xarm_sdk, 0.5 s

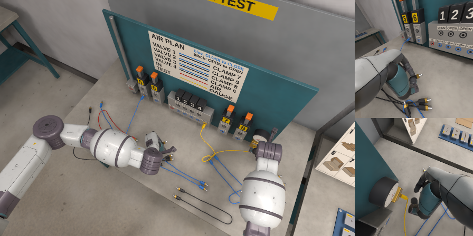R 942 -479 905, 25 49 -83, 2 -87 -50, 9, tips 24 37 133, 26 79 136, 9 55 93. L 780 -40 867, 29 -13 -95, -51 -86 -3, 0, tips 25 -44 133, 27 -71 136, 9 -56 79. Base. Camera 468 -347 1949, 40 25 -88, 49 -87 -3
right.set_servo_cartesian([942.2, -479.1, 904.7, -149.0, -13.3, -6.2])
right.set_gripper_position(64)
right.move_thumb(24.2, 37.5, 132.9)
right.move_index(26.0, 79.1, 135.5)
right.move_middle(8.7, 54.5, 92.7)
left.set_servo_cartesian([780.3, -40.3, 867.3, -178.0, -18.5, -31.2])
left.set_gripper_position(0)
left.move_thumb(24.8, -43.9, 133.3)
left.move_index(27.0, -70.6, 136.0)
left.move_middle(8.6, -55.7, 79.0)
base.move(0.0, 0.0, 0.0)

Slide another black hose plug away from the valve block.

right.set_servo_cartesian([942.3, -479.3, 904.7, -149.0, -13.3, -6.3])
right.set_gripper_position(65)
right.move_index(26.0, 79.6, 135.1)
right.move_middle(8.7, 54.6, 92.8)
left.set_servo_cartesian([704.1, -83.1, 861.2, -178.3, -17.9, -46.7])
left.move_thumb(24.8, -49.5, 131.1)
left.move_index(28.2, -65.1, 132.8)
left.move_middle(8.6, -55.2, 79.5)
base.move(0.1, 0.0, 0.0)
